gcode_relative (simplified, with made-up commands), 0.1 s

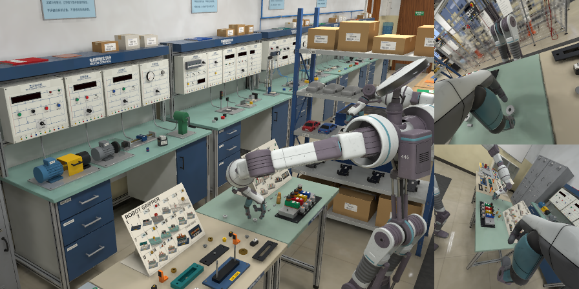R 598 -401 384, 0 0 -100, 17 99 0, 22, tips 24 29 133, 25 88 135, 9 54 92. L 491 447 34, -1 0 -100, 59 81 0, 25, tips 21 -27 153, 22 -90 155, 8 -54 93. Base. Camera -1105 1653 1169, 81 -49 -34, -52 -86 0

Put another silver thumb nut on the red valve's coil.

T1 G91 G1 X0.0 Y0.0 Z0.0 A0.0 B0.0 C0.0 S21.9
T2 G91 G1 X-0.1 Y-0.1 Z-2.1 A0.0 B0.0 C0.0 S24.5
